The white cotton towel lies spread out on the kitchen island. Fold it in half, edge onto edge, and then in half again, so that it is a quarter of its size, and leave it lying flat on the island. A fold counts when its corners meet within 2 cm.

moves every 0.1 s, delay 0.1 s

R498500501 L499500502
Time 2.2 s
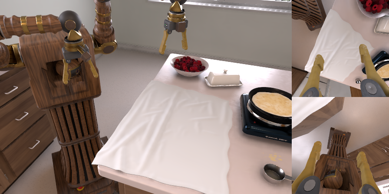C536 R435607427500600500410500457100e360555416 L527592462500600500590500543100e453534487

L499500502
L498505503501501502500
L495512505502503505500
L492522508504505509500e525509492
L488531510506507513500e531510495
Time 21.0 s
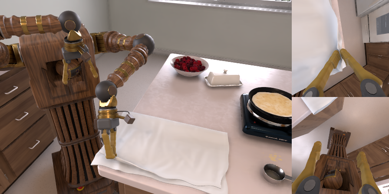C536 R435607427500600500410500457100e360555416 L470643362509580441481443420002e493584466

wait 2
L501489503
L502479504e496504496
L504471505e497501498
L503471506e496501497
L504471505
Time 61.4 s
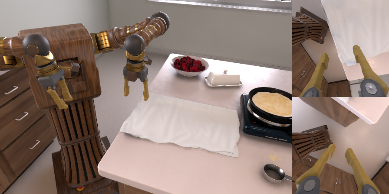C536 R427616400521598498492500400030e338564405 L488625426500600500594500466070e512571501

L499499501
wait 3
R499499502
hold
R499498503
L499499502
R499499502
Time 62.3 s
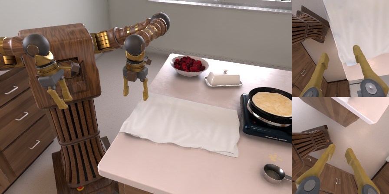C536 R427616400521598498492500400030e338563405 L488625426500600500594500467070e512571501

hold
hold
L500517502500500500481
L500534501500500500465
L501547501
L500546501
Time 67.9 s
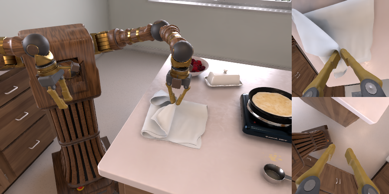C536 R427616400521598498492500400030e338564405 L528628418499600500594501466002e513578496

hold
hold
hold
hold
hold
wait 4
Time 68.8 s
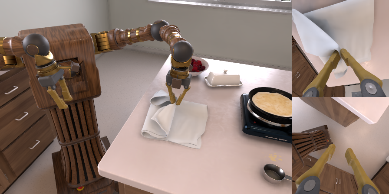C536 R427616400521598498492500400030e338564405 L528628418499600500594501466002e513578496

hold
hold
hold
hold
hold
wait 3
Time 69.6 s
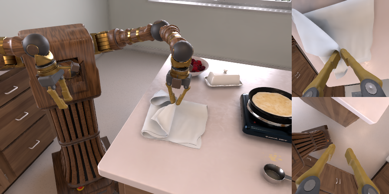C536 R427616400521598498492500400030e338564405 L528628418499600500594501466002e513578496

hold
hold
hold
hold
hold
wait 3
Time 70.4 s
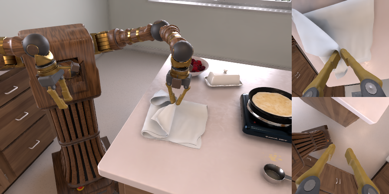C536 R427616400521598498492500400030e338564405 L528628418499600500594501466002e513578496

hold
hold
hold
hold
hold
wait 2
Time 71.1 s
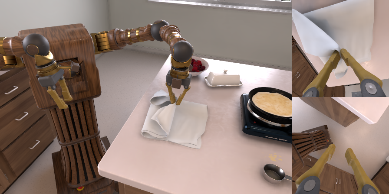C536 R427616400521598498492500400030e338564405 L528628418499600500594501466002e513578496

hold
hold
hold
hold
hold
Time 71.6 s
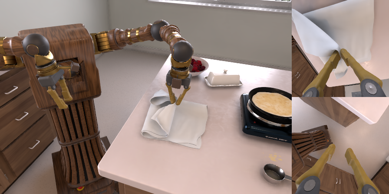C536 R427616400521598498492500400030e338564405 L528628418499600500594501466002e513578496

hold
hold
hold
hold
hold
L499500502494495501500
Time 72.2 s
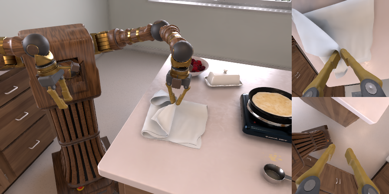C536 R427616400521598498492500400030e338564405 L528628418499600500594501466002e513578496

L499500502488490502500
L499499503483486503500
L499499503482485503500
L499499502482485503500
L499499502483486503500
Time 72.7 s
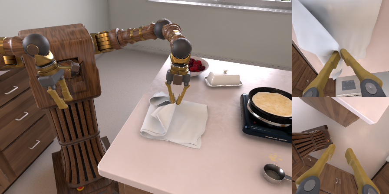C536 R427616400521598499492500400030e338564405 L528628418499598478599498484002e517580509

L499499502483485503500
L500499503484484503500
L499498502488482502500
L499498502491480500500e501504500
L498499501494479499500
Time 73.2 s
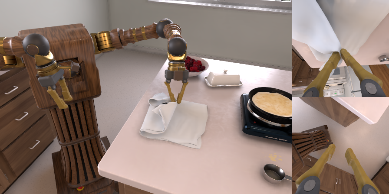C536 R427616400521598499492500400030e338564405 L528628418505591458600500510002e520583520

L498499502495478498500
L499499502496478499500
L499499502496478499500
L499499502496478498500
L499500502496478498500e497496480
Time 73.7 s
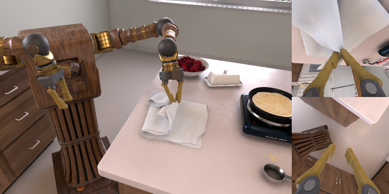C536 R427616400521598498492500400030e338564405 L528628418521587456591499542002e520582522

L499499502496477498500
L499500502496478499500
L499499502497485499500
L499499502
hold
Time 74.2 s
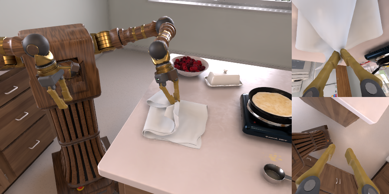C536 R426616400521598498492500400030e338564405 L528628418534585459577500564002e519580519

hold
hold
hold
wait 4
L499500502501492501500
L500500502501485502500
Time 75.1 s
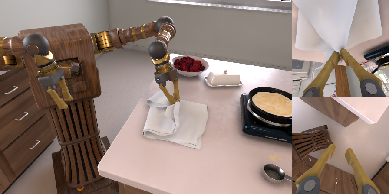C536 R427616400521598498492500400030e338564405 L528628418535585460575500566002e519580519

L500500501502480503500
L501500501502480503500
L500500501503479503500
L500501502503479503500e491497464
L500501501502479503500
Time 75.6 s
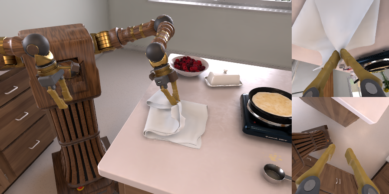C536 R427616400521598498492500400030e338564405 L528628418541588475552501586002e516576510

L500501501502480504500
L501501501503482506500
L501502501504484510500
L503503501505487514500
L503503501504489517500
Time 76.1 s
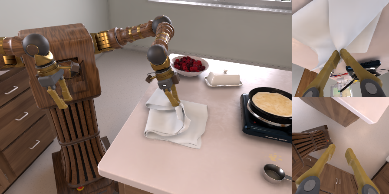C536 R427616400521598498492500400030e338564405 L530630418533594491526500597002e514575502

L503503501504491519500
L503503501504492518500
L501501501503495512500
hold
L499499502
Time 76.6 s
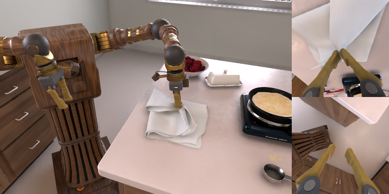C536 R427616400521598498492500400030e338564405 L531631417514599497517500599002e513577498

hold
hold
hold
hold
hold
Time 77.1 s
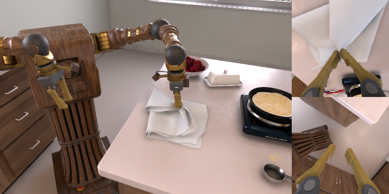C536 R427616400521598498492500400030e338564405 L531631417514599497517500599002e513577498

hold
hold
hold
hold
hold
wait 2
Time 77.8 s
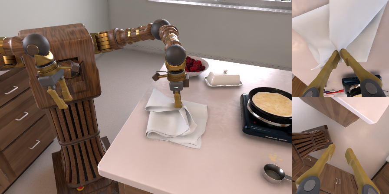C536 R427616400521598498492500400030e338564405 L531631417514599497517500599002e513577498

hold
hold
hold
hold
hold
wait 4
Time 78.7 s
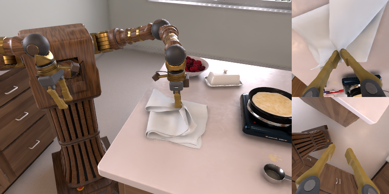C536 R427616400521598498492500400030e338564405 L531631417514599497517500599002e513577498

hold
hold
hold
hold
hold
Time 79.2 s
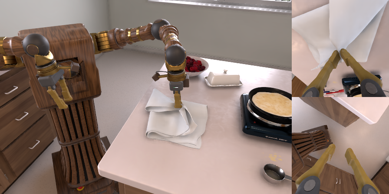C536 R427616400521598498492500400030e338564405 L531631417514599497517500599002e513577498

hold
hold
hold
hold
hold
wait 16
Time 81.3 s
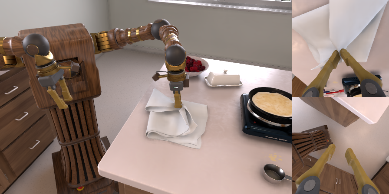C536 R427616400521598498492500400030e338564405 L531631417514599497517500599002e513577498

hold
L502503501500507501500
L505508499500515501500
L508511498499521501500e499518483
L508512498499522501500e499518483
L508511498499523501500
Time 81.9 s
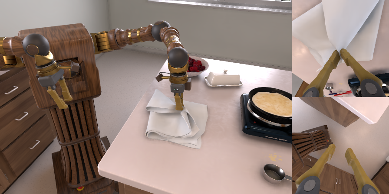C536 R427616400521598498492500400030e338564405 L534635416511599494540501592002e514581498

L507512498499522501500
L508515499499519501500
L508518499499515501500
L507520500
L506518500499504500500
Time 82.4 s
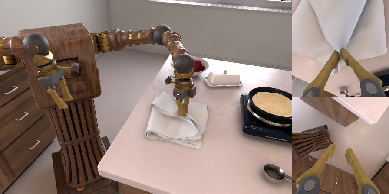C536 R427616400521598498492500400030e338563405 L537641414508599491560503580002e515585497

L503512501
hold
hold
hold
hold
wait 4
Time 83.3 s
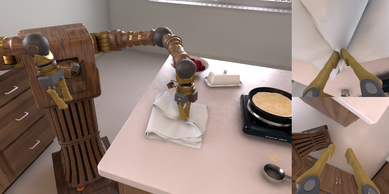C536 R427616400521598498492500400030e338563405 L538645414508599490561503579002e516586497

hold
hold
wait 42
L497499501501505499500
L496499499501511499500
L495498498501515498500
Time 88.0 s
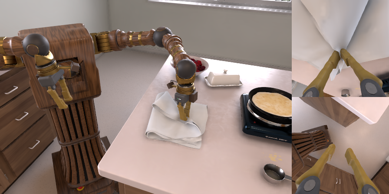C536 R427616400521598498492500400030e338563405 L538645414508599490564502577002e515586496

L495498497501515498500
L494498498500515498500
L494498497500516498500e492508479
L494498497500516498500e493511479
L495499498501515498500e492510478
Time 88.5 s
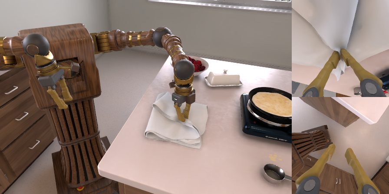C536 R427616400521598498492500400030e338564405 L536644411508599489580500560002e515586495

L496499500501510499500
hold
hold
L499499502
hold
hold
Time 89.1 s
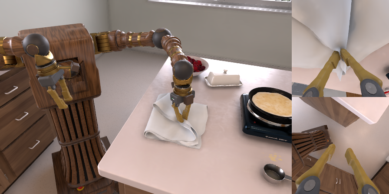C536 R427616400521598498492500400030e338564405 L535644410508599489586498551002e515587494

hold
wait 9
L499499503500500500511
L500499503
L501499504500500500521
L502498505
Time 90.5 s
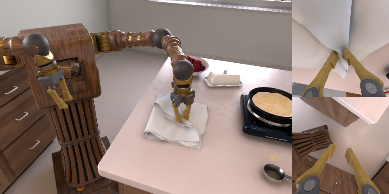C536 R427616400521598498492500400030e338564405 L536644410508599489586498551017e515587494

L503495505500500500512
L502489505
L501482504
L500474503
L498466504500500499506
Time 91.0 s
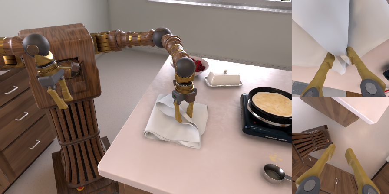C536 R427616400521598498492500400030e338564405 L537640411508599489586499551036e514584495

L495459506500501500500
L491457511501502501506
L483461520503504502500e493490492
L476469529505507503506e497493500
L471475535506508503500e500495505
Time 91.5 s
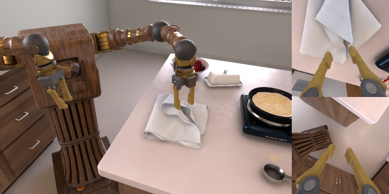C536 R427616400521598499492500400030e338564405 L533623415507599490588499548051e514578499

L469477537506509504506e500494506
L468477537506509504500e500494506
L469479536506508504500e499494503
L478486526505506503500e498497496
L488493514
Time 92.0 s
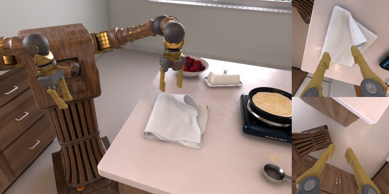C536 R427616400521598499492500400030e338564405 L520613431501600498594500535060e515574509

hold
hold
hold
hold
hold
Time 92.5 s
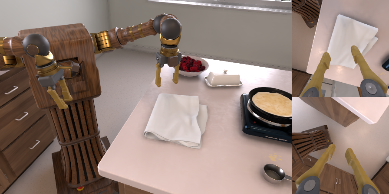C536 R427616400521598498492500400030e338564405 L519613431500600500594500534060e515574509

hold
L499499502
R499499502500500500517 L492495509500502500510
L479488522500505500500
R499499502500500500533 L468481535500508500520
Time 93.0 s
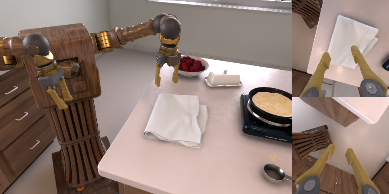C536 R427616400521598499492500400046e338564405 L517612434500600500595500532070e516574511

L462478541500510500500e498489518
R499499502500500500521 L461478542500511501510e496486519
L461478542500511501500e495485518
R499499502500500500525 L460478543501511501511
L460477543501511501500
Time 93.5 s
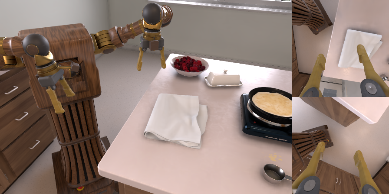C536 R426616400520598499492501400093e338564405 L500603451501600499599500517099e515570525

L467481536501509501500
L480488522
R500499501
hold
hold
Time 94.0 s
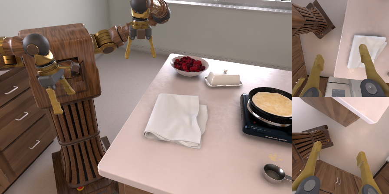C536 R427616400520598499492500400100e338563405 L492598460500600499600500509100e515568530

hold
L509506487498506496489
L520514472497512493478
L528520461496517490500e500502466
L530521458495518489489e500504465
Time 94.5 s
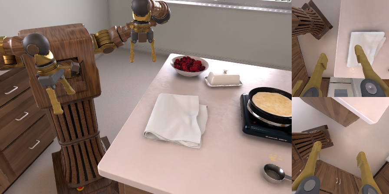C536 R427616400520598499492500400100e338564405 L498602452506600497600494498078e515568526

L530520458494518488500e500505466
L530520458493518488488
L531520457494518488500
L531521457494518489488
L531520457494518488500
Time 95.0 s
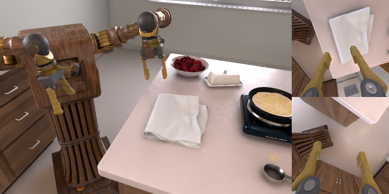C536 R427616400521598499492500400100e338564405 L513612431521597485592475471045e515570517

L530520458493519488488e499511468
L530520458493519488500e499513467
L530520458493519489488e499516466
L530520457494518488500
L530520457494518488488
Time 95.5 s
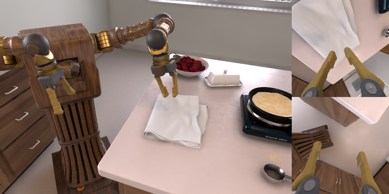C536 R427616400521598499492500400100e338564405 L525620414530591472577460451023e515575508

L530520458494518488500
L530520458493518489486
L530521458493518489500e494523462
L528523458494517489500e492527460
L525530463495513491500
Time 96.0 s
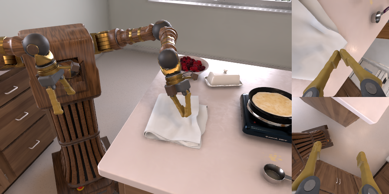C536 R427616400521598499492500400100e338564405 L538630394534583457555445437000e514581498

L521537470496508494500
L513536480
L507530490
L502521497499501499500
L499515501
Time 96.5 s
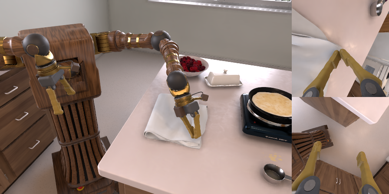C536 R427616400521598499492500400100e338564405 L545644385535580452547441435000e513589490

L498508502
L498502503
L499489503
L498476505500499500510
L492461512502497502509e493493491
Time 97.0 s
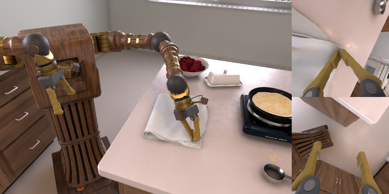C536 R427616400520598499492500400100e338564405 L545643385535580451547440435001e513588490

L485454522504495505523
L476457536507492508500
L469464547509490511529
L464470553510488512500
L463472555511487513518e499486510
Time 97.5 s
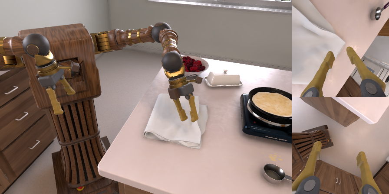C536 R427616400520598499492501400100e338564405 L535627399530588462561452436039e514578499

L463473556512487513500e499489508
L462472556512487514520e498490507
L462472556512487514500e497489507
L462472556512487514520e497489507
L462472556512488513500e497489506
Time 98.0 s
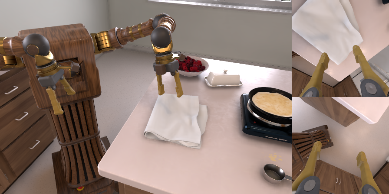C536 R427616400520598499492501400100e338564405 L519615422517597481579475444079e515573511

L462472556512488513521e497490506
L462472556512487514500e497491506
L464473552512488513500e496490506
L474480537509492509500e495491500
L486489520505496505500
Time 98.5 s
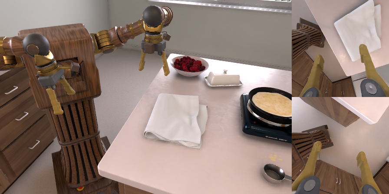C536 R427616400520598499492500400100e338564405 L504604444502600498590497457100e515569520

hold
hold
hold
hold
hold
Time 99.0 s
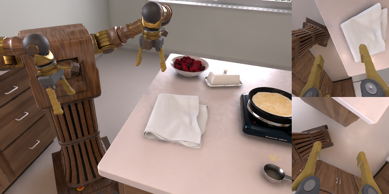C536 R427616400520598499492500400100e338564405 L503603445500600500591500458100e514568520

hold
hold
hold
hold
hold
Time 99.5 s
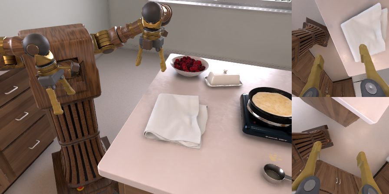C536 R427616400520598499492500400100e338564405 L503603445500600500591500458100e514568520

done
